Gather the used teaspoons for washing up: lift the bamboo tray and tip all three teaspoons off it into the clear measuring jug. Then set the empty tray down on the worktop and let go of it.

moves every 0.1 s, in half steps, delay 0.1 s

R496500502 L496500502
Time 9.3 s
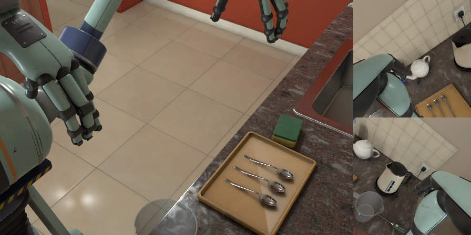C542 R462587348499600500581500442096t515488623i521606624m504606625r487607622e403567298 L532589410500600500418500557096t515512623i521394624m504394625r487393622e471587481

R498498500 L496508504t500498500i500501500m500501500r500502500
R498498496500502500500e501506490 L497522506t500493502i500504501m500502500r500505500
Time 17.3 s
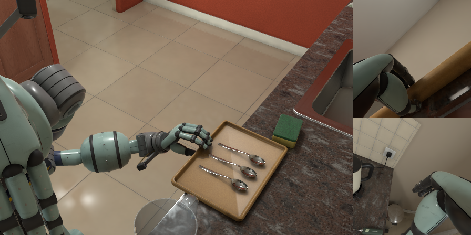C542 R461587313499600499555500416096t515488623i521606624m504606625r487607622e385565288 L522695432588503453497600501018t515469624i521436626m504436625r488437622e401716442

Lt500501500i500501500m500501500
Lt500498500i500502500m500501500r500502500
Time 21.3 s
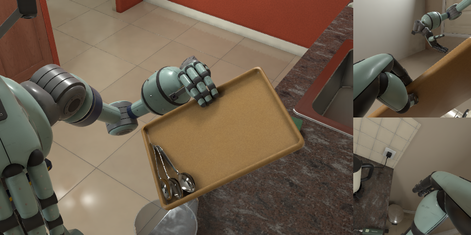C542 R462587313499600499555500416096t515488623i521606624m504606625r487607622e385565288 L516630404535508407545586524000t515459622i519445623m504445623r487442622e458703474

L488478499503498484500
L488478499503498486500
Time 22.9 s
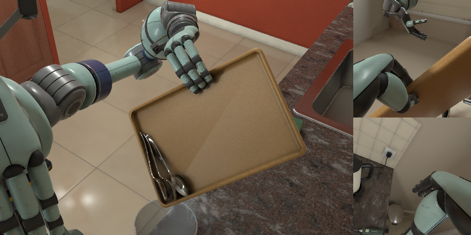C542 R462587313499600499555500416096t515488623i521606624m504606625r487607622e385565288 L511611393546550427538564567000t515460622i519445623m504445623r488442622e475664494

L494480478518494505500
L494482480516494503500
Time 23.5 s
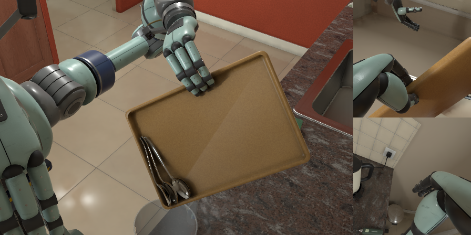C542 R462587313499600499555500416096t515488623i521606624m504606625r487607622e385565288 L511608387548564440531552580000t515460622i519445623m504445623r488444621e482644494

hold
Lm501506497r500504498
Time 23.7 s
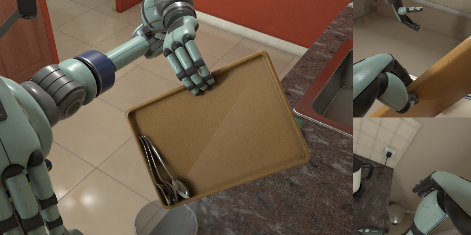C542 R462587313499600499555500416096t515488623i521606624m504606625r487607622e385565288 L511608388548563440531552579000t515460622i519445623m504445623r488444621e482644494

hold
hold
L494498502500502500500
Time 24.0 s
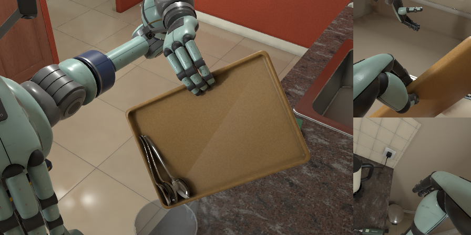C542 R462587313499600499555500416096t515488623i521606624m504606625r487607622e385565288 L511608388548563439531552579000t515460622i519445623m504445623r487443621e482645494

hold
hold
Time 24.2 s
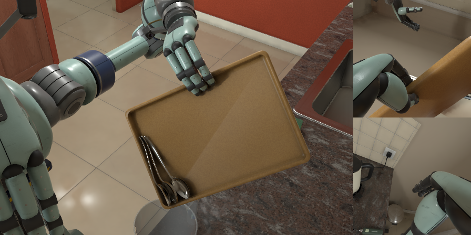C542 R462587313499600499555500416096t515488623i521606624m504606625r487607622e385565288 L511608388548564439531552579000t516460622i519445623m504445623r487444621e482645494

L491488487508502497500
L486480471517502493500
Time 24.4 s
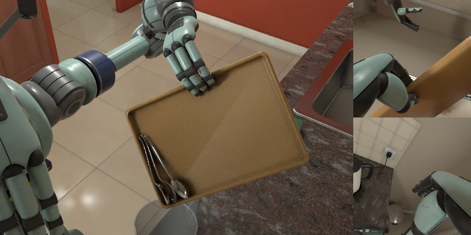C542 R462587313499600499555500416096t515488623i521606624m504606625r487607622e385565288 L511608388548564440532552580000t516460622i519445623m504445623r487443621e482644494

L483480465521504492500
L483484465519504492500
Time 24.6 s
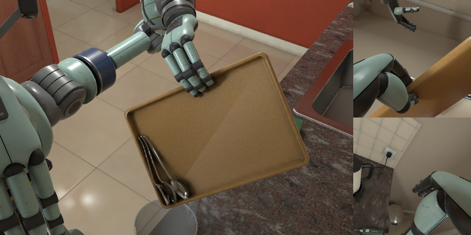C542 R462587313499600499555500416096t515488623i521606624m504606625r487607622e385565288 L510606384549567445534544583000t516460622i519445623m504445623r487444621e485633492

L485488467517504493500
L485492469517502491500
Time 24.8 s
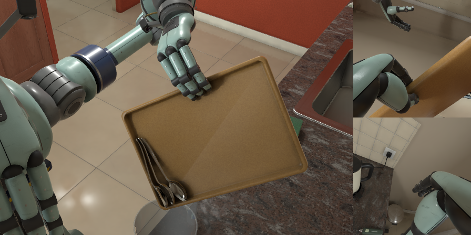C542 R462587313499600499555500416096t515488623i521606624m504606625r487607622e385565288 L509605381549570448536538585000t516460622i519445623m504445623r487444621e486630490

L484498471517502491500
L484506471517500491500t503475488
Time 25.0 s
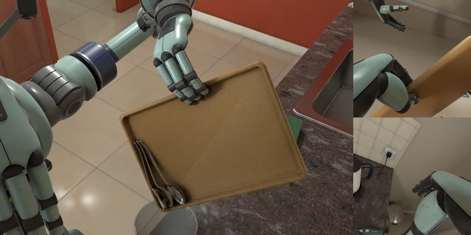C542 R462587313499600499555500416096t515488623i521606624m504606625r487607622e385565288 L508605378551572453538531587000t516460622i519445623m504445623r487444621e487623488

L486512471517500491500
L486514471515500491500
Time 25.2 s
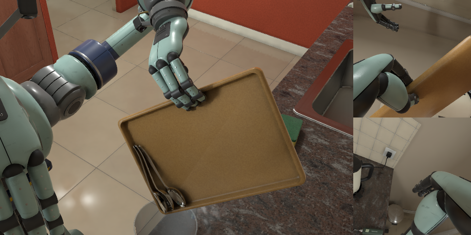C542 R462587313499600499555500416096t515488623i521606624m504606625r487607622e385565288 L507606375553573458539523589000t516460622i519445623m504445623r487444621e488617486

L486512471515502493500e519450458
L486506471517502493500
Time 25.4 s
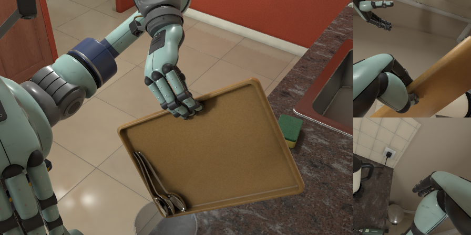C542 R462587313499600499555500416096t515488623i521606624m504606625r487607622e385565288 L506608371556574462539516590000t516460622i519445623m504445623r487444621e489612484

L485500469517500491500t503473487i501517494m500508496r500503499
L485494467515500491500
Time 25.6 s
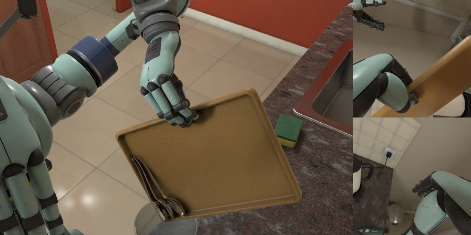C542 R462587313499600499555500416096t515488623i521606624m504606625r487607622e385565288 L505609367558575468540507591000t516460622i520445623m504445623r487444621e490604478

L485490469515500491500i499515494
L485492469517502491500t501470485i495509496m501507497
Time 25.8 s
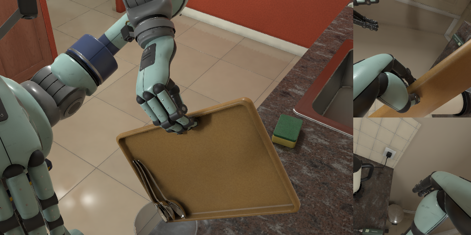C542 R462587313499600499555500416096t515488623i521606624m504606625r487607622e385565288 L504609365560575472540502591000t517461623i526447624m504446622r487444621e490601476

L485492469517502491500
L485494469517500491500t501471485i496512494
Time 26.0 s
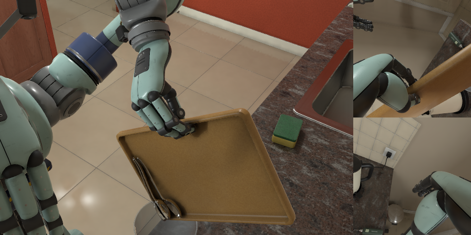C542 R462587313499600499555500416096t515488623i521606624m504606625r487607622e385565288 L503608361563574477541494591000t517461623i524446624m504446622r487444621e490595472

L485496469515500491500t501473486i497516493m501508496r501504499
L484498471515500491500
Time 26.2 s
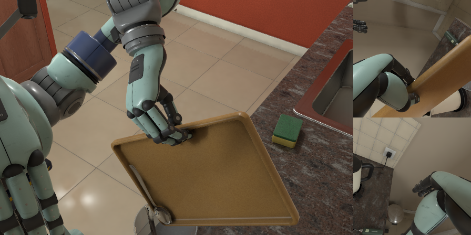C542 R462587313499600499555500416096t515488623i521606624m504606625r487607622e385565288 L502608358565574482541487590000t517459623i522444625m504446623r487444621e489589467

L482500471517500491500
L482502471517502491500i499517492
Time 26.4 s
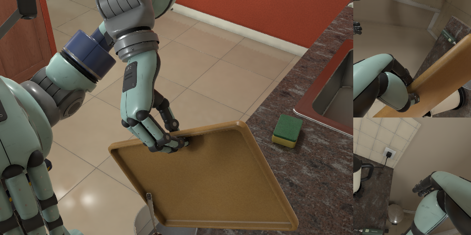C542 R462587313499600499555500416096t515488623i521606624m504606625r487607622e385565288 L501608355567573486540480589000t517459623i521444625m505446623r487445621e488584462

L484502471515502491500
L484504471515500491500
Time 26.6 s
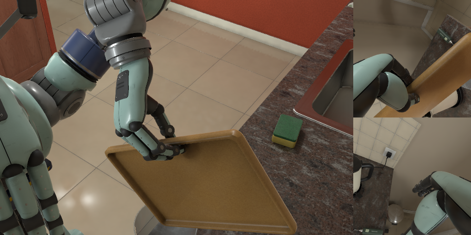C542 R462587313499600499555500416096t515488623i521606624m504606625r487607622e385565288 L499608352569571490540473588000t517460623i522445625m505446623r488445621e487580457

L482506471515500491500t501472486i496514494r500504498
L482506473515502491500e505478433
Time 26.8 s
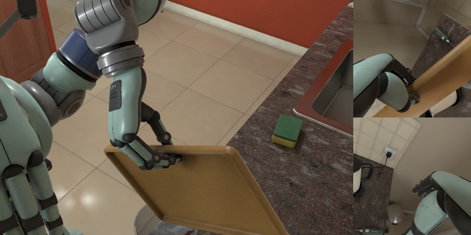C542 R462587313499600499555500416096t515488623i521606624m504606625r487607622e385565288 L498609349572570495539466586000t517460623i525446624m505446623r488445622e485576452

L487502485
L494498497502500498500i497516493
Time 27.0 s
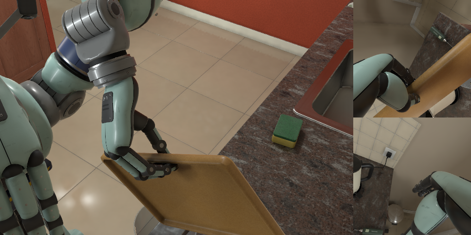C542 R462587313499600499555500416096t515488623i521606624m504606625r487607622e385565288 L496610346574567498538460583000t517460623i523445625m505446623r487446621e484573446

hold
Li498517492r501502499
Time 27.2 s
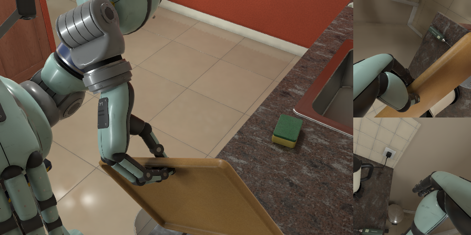C542 R461587313499600500555500416096t515488623i521606624m504606625r487607622e385565288 L496610345574567499538459583000t517460623i521445625m505446623r487446621e484572445

Li500518492
Lt501473486i502519491
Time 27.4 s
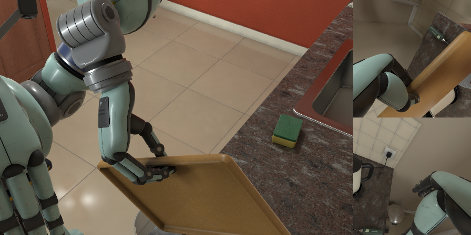C542 R462587313499600499555500416096t515488623i521606624m504606625r487607622e385565288 L496610345574567499538459583000t517459623i518444624m505446623r487446621e484572445

hold
L501488514496500500500
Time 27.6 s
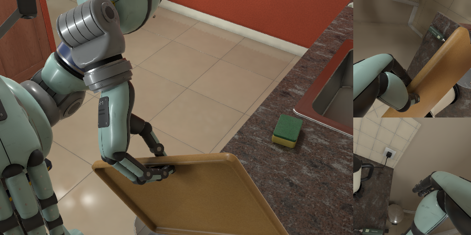C542 R461587313499600499555500416096t515488623i521606624m504606625r487607622e385565288 L496610345574567499538459583000t517459623i518444624m505446622r488446621e484572445

L509472535490502501500t500473486i503520491r500501500
L516460553484504501500
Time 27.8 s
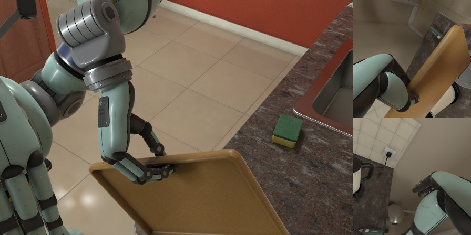C542 R462587313499600500555500416096t515488623i521606624m504606625r487607622e385565288 L496609346574567499538460583000t517459623i516445624m505447622r488446621e485573446

L523460560480502502500
L529464564480500506500i498516493r500504498
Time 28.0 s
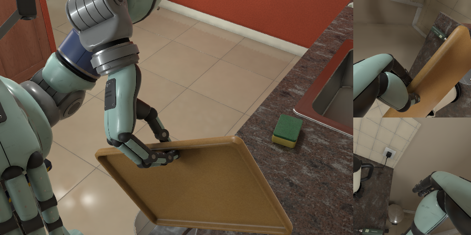C542 R462587313499600500555500416096t515488623i521606624m504606625r487607622e385565288 L498605351574567494540465585000t518460623i522445624m505447622r488444622e485576453

L533466565481500508500
L540470567479498510500
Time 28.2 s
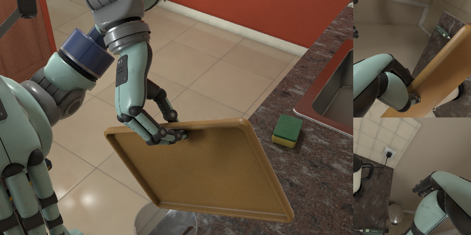C542 R461587313499600499555500416096t515488623i521606624m504606625r487607622e385565288 L502602357572568489540472587000t518460623i522445624m505447622r488444622e486582461

L546476569475494514500t498472486i500518492m500506497
L548484570471490518500
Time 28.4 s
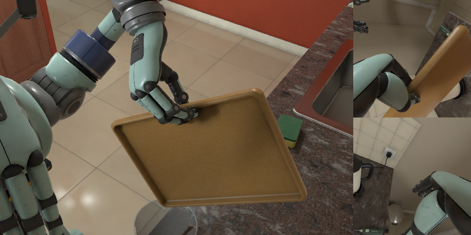C542 R462587313499600500555500416096t515488623i521606624m504606625r487607622e385565288 L506599364570570483541481589000t518460623i519445624m505447622r487445621e487589468

L548490572469490519500i502519491
L546498572469488517500i503520490
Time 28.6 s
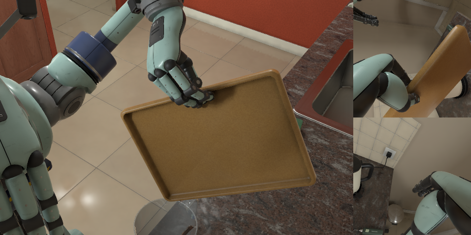C542 R462587313499600499555500416096t515488623i521606624m504606625r487607622e385565288 L511597371565572478539493592000t516460623i517445624m505447622r487445621e488597475

L544504571471486516500
L538510569471484516500
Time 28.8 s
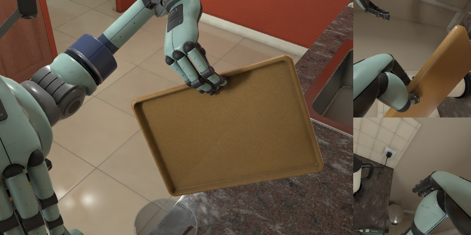C542 R462587313499600499555500416096t515488623i521606624m504606625r487607622e385565288 L517597378561574472535506593000t516460623i518445624m505447622r487445621e488606481

L534514569471482516500t499472485i500517492m500505497
L530520572471482514500
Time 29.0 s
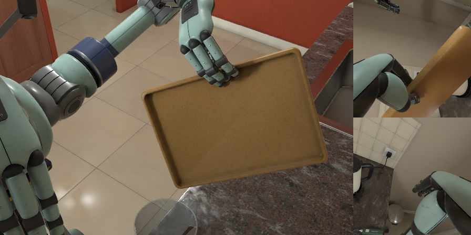C542 R462587313499600499555500416096t515488623i521606624m504606625r487607622e385565288 L522599387558575467527521594000t516460623i520445624m505447622r487444622e487621488

L526524572471480512500
L522528570471480512500t499472486i503520491
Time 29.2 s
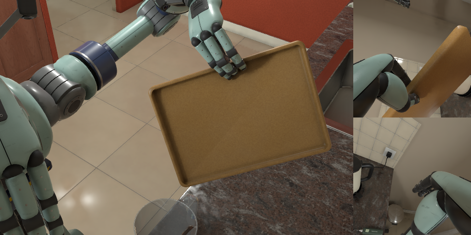C542 R462587313499600499555500416096t515488623i521606624m504606625r487607622e385565288 L525601392556574464521529593000t516460623i516445624m505447622r487445621e486626490

L518534569471480512500
L514538567471480510500e467590517
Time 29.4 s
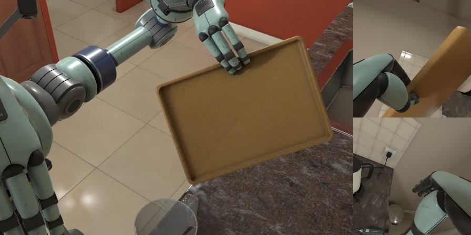C542 R462587313499600499555500416096t515488623i521606624m504606625r487607622e385565288 L528604400556573460513540591000t516460623i518445624m505447622r487445621e485638492

L511540565471478508500i500516493m500505498e463584511
L507544564473478508500
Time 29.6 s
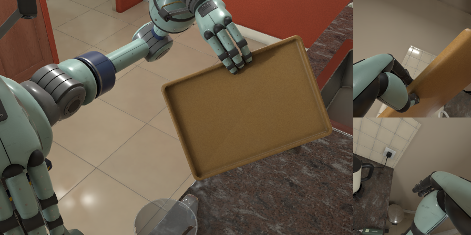C542 R462587313499600499555500416096t515488623i521606624m504606625r487607622e385565288 L530609406556570456504550586000t515461623i521446624m505447622r487443622e481649494

L503546562473478508500t499471485i498513494
L499548558472476506500t500470485i496510496
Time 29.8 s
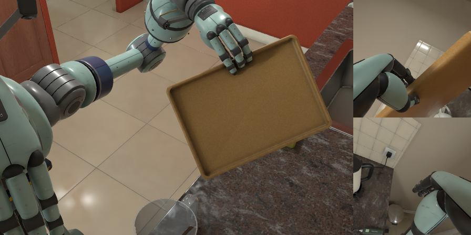C542 R462587313499600499555500416096t515488623i521606624m504606625r487607622e385565288 L531614413558568454495559581000t515461623i525447624m505447622r487443622e476660495

L497550556472476504500
L494554551472476504500i497513494
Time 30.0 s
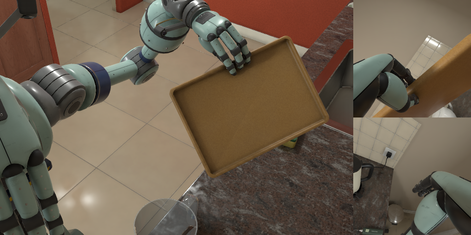C542 R462587313499600499555500416096t515488623i521606624m504606625r487607622e385565288 L531619419560565453487566574000t514461623i523446624m505447622r487443622e470671494

L490558547470476502500t502471485i498515493
L487562543470476500500e425590464
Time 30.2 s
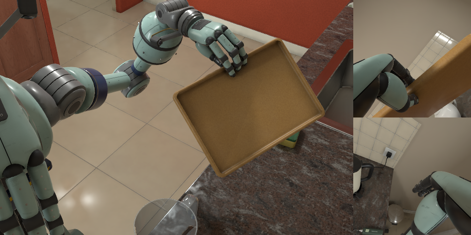C542 R462587313499600499555500416096t515488623i521606624m504606625r487607622e385565288 L531625424563561452479573565000t514460623i522445625m505446622r487443622e464682491

L485566539470478498500e418588451
L481574532471480494500t503471485i497512494
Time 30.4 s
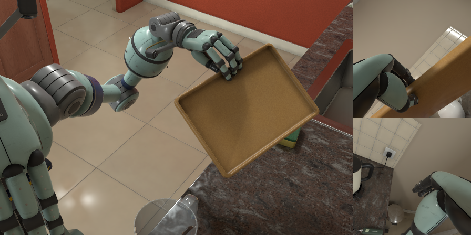C542 R462587313499600499555500416096t515488623i521606624m504606625r487607622e385565288 L530631429567556451474580554000t514461623i524446624m505446622r487443622e455692487

L476580524471480490500
L473590516471484488500
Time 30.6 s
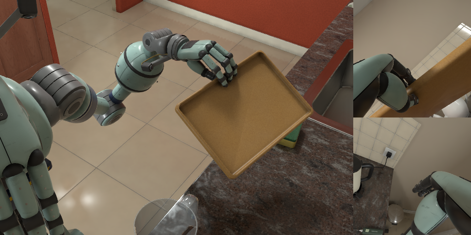C542 R462587313499600499555500416096t515488623i521606624m504606625r487607622e385565288 L529639432572549451471585544000t514461623i524446624m505446622r487443622e444703479

L474598506473488486500t504471485i497514494r501506497
L476606500477492484500
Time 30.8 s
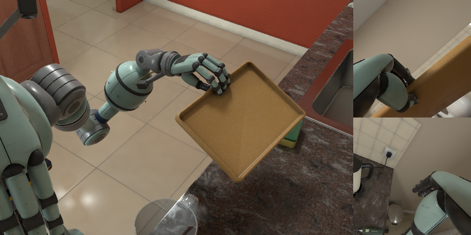C542 R462587313499600499555500416096t515488623i521606624m504606625r487607622e385565288 L527648434577541451472590533000t514460623i523446624m505446622r487443622e432713467

L480608498478494482500
L486592497483496485500i498516492r501504498e453520389
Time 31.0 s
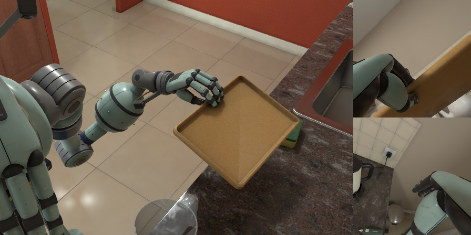C542 R462587313499600499555500416096t515488623i521606624m504606625r487607622e385565288 L524659434581532451477594523000t514460623i522445624m505446622r487444621e422719451

L492564497489498491500e468504450
L494538500496498494500e483500487
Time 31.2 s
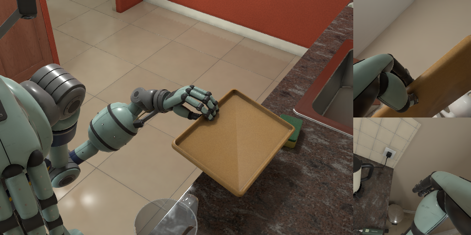C542 R462587313499600499555500416096t515488623i521606624m504606625r487607622e385565288 L523669433584524451482597516000t514460623i521445624m505446622r487444621e415722437

Lt506471485i501517492r500503499
hold
